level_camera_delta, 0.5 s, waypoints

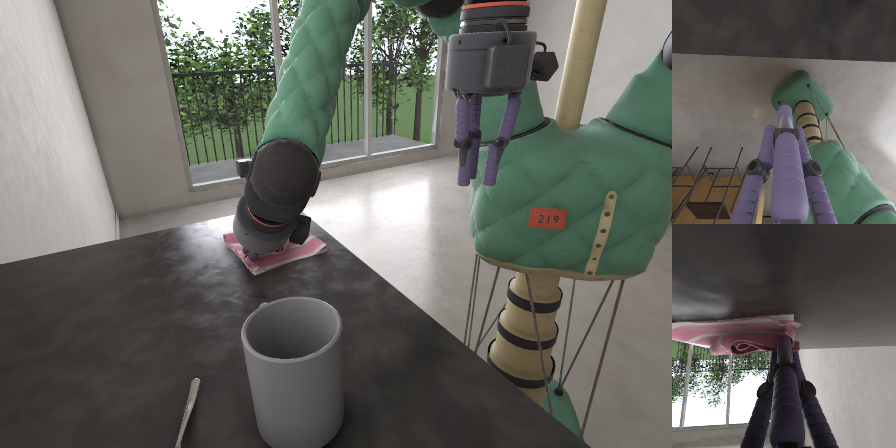R -149 299 565, -36 71 61, -56 35 -75, 4. L 157 136 433, 0 100 0, -85 0 53, 20. Camera 333, -1 41 91, 100 3 0

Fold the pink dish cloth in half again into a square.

R498496492500500500496 L500500500
